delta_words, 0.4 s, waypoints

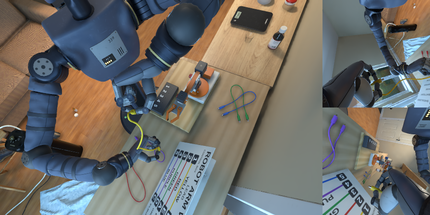R -105 659 96, 85 53 -8, 3 11 99, 0, tips 18 35 106, 19 55 108, 6 43 66, -10 40 59, -21 39 54. L -127 363 134, -17 57 -80, 98 0 -21, 0, tips 19 -34 106, 20 -54 108, 6 -45 63, -10 -44 55, -22 -42 51. Base. Camera 869, -15 91 38, 99 16 0

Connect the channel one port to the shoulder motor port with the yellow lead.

R up 13 tipaway 0t502514492i503487492m500501497r499502497l500501497 L up 13 tipaway 0 close 1t501492496i500507496m500500499r500500500l501501501 B500500500
